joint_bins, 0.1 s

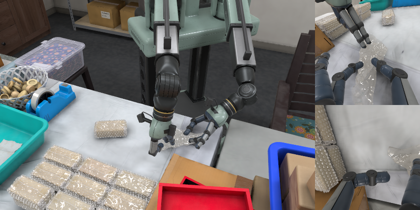R joints 22 84 144 -9 -69 -149, 615 -442 36, 19 -24 -95, -60 74 -30, 56, tips 0 28 107, 12 101 131, -12 101 130. L joints -26 71 169 68 -59 -23, 554 -289 22, 1 -89 -46, -96 13 -26, 54, tips 0 18 145, 12 -89 139, -12 -17 146. Torso joints 554. Camera 1093 -623 692, -71 28 -65, 37 93 -1

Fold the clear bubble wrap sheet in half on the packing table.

128 128 128 128 128 128 110 128 128 128 128 128 128 128 128 128 128 128 128 128 128 128 110 128 128 128 128 128 128 128 128 128 128
